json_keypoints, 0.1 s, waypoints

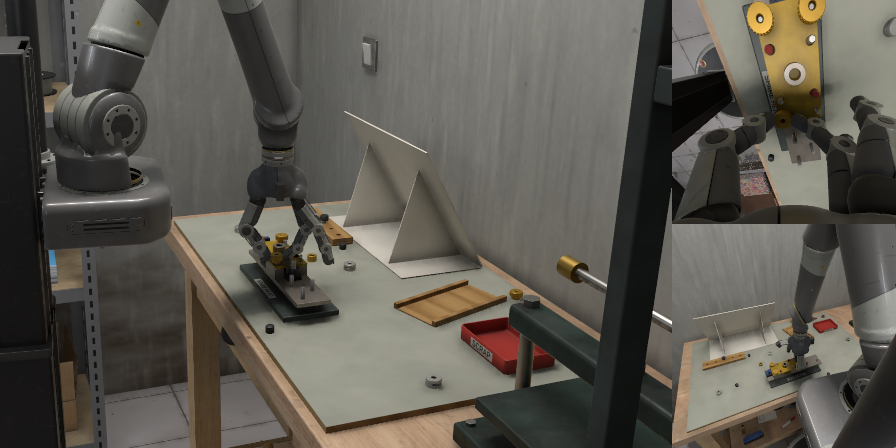R 373 93 106, 0 1 -100, 99 -11 0, 19, tips 0 -24 175, 30 95 176, 0 19 177, -30 95 176. Base. Camera 55 -1498 707, 25 91 -32, 97 -25 3
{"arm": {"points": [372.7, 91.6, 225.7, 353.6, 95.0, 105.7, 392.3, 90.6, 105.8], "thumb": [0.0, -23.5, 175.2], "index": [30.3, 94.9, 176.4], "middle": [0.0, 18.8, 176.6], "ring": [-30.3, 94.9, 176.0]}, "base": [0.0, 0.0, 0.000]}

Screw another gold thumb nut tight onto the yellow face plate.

{"arm": {"points": [373.3, 91.5, 225.0, 361.3, 94.8, 104.9, 385.8, 90.4, 105.0], "thumb": [0.0, -15.7, 172.7], "index": [30.3, 95.8, 175.8], "middle": [0.0, 8.0, 173.0], "ring": [-30.3, 94.7, 176.1]}, "base": [0.0, 0.1, 0.000]}
